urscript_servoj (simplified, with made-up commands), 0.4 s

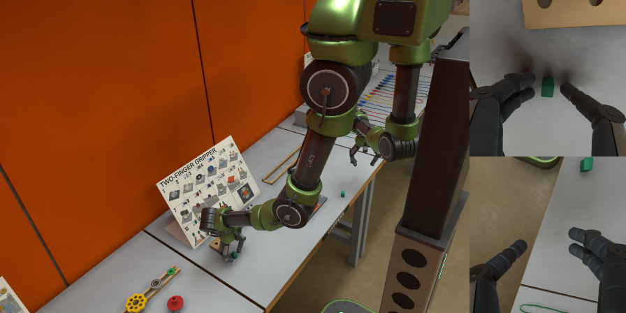R joints 40 -13 98 -36 -102 -67, 240 -439 921, 0 0 -100, 91 42 0, 54, tips 0 -36 146, 12 35 147, -12 35 147. L joints 10 8 58 38 -82 61, 453 218 822, 0 0 -100, -14 -99 0, 32, tips 0 25 146, 12 -24 147, -12 -24 147. Torso joints 844. Base. Camera -219 866 1883, 57 -61 -56, -77 -63 -10
right: servoj([0.7059, -0.2234, 1.7099, -0.6333, -1.7738, -1.1763])
right: rq_move(147)
right: set_thumb([0.000, -0.036, 0.146])
right: set_index([0.012, 0.035, 0.147])
right: set_middle([-0.012, 0.035, 0.147])
left: servoj([0.1759, 0.1410, 1.0087, 0.6675, -1.4389, 1.0657])
left: rq_move(191)
left: set_thumb([0.000, 0.025, 0.146])
left: set_index([0.012, -0.024, 0.147])
left: set_middle([-0.012, -0.024, 0.147])
set_torso([0.844])
set_base([0.000, 0.000, 0.0000])

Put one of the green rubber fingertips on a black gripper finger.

right: rq_move(146)
right: set_thumb([0.000, -0.037, 0.145])
right: set_index([0.012, 0.035, 0.146])
right: set_middle([-0.012, 0.034, 0.146])
left: servoj([0.1756, 0.1403, 1.0105, 0.6675, -1.4390, 1.0666])
left: rq_move(213)
left: set_thumb([0.000, 0.019, 0.146])
left: set_index([0.012, -0.019, 0.147])
left: set_middle([-0.012, -0.018, 0.147])
set_base([0.000, 0.000, 0.0001])
